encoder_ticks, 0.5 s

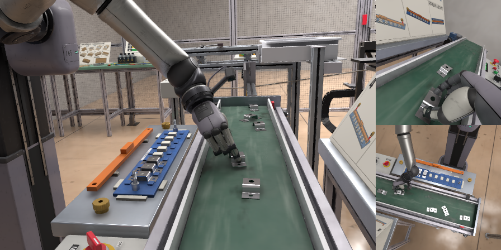R joints 113 37 26 89 58 53 -17, 599 -321 918, 46 6 -88, 14 -99 0, 15, tips 13 20 105, 13 59 105, 5 37 59, -8 34 53. Torso joints 829. Base. Camera 609 -908 1138, -16 95 -26, 99 15 -5
3334,2465,2339,3055,2704,2650,1852,15,13,20,105,13,59,105,5,37,59,-8,34,53,829,0,0,2048

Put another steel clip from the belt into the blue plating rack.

3504,2565,2278,3248,2596,2598,1764,0,13,26,103,13,53,104,5,37,56,-8,35,49,829,0,0,2048
